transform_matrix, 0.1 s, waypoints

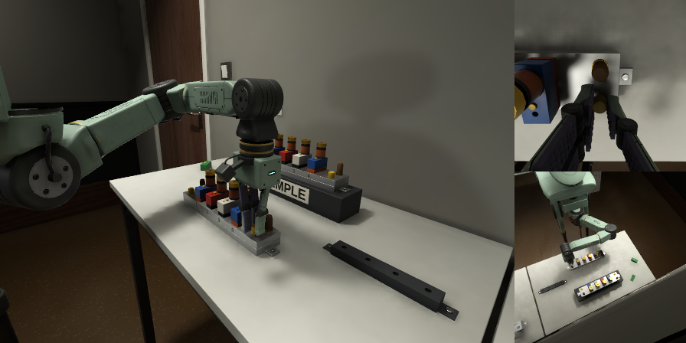R 551 -205 910, 0 0 -100, -1 -100 0, 13. Base. Camera 249 -551 1175, 63 71 -32, 75 -66 1
matrix: 1.000 -0.007 -0.002 0.551 -0.007 -1.000 -0.002 -0.205 -0.002 0.002 -1.000 0.910; gripper: 0.013
base: 0.000 0.000 0.000

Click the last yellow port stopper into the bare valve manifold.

matrix: 1.000 -0.008 -0.003 0.551 -0.008 -1.000 -0.001 -0.205 -0.003 0.001 -1.000 0.898; gripper: 0.006
